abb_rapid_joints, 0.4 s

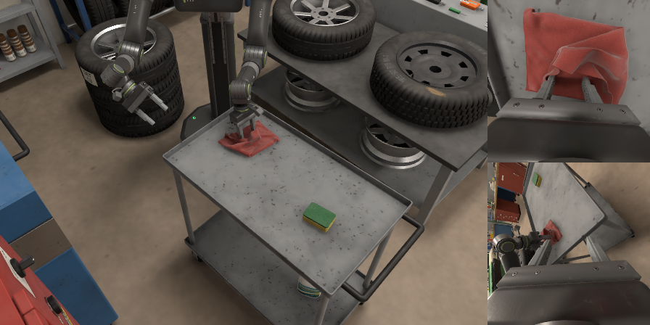R joints 34 16 80 62 -84 5, 641 -140 948, 30 73 -62, 26 -68 -68, 70. L joints 30 -3 76 -8 -102 52, 576 184 802, 7 11 -99, 71 -71 -3, 53. Torso joints 746. Camera 1772 280 2001, -65 -6 -76, -6 100 -3
T_ROB_R: MoveAbsJ [34.0,16.1,80.0,61.6,-84.4,5.3], vmax, fine, tool0;
T_ROB_R: g_MoveTo 70.1;
T_ROB_L: MoveAbsJ [30.4,-2.7,75.8,-7.6,-101.9,51.7], vmax, fine, tool0;
T_ROB_L: g_MoveTo 53.0;
Set_torso [746.2];

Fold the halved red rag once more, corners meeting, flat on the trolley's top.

T_ROB_L: MoveAbsJ [29.6,-2.6,76.9,-8.0,-102.4,51.1], vmax, fine, tool0;
T_ROB_L: g_MoveTo 66.1;
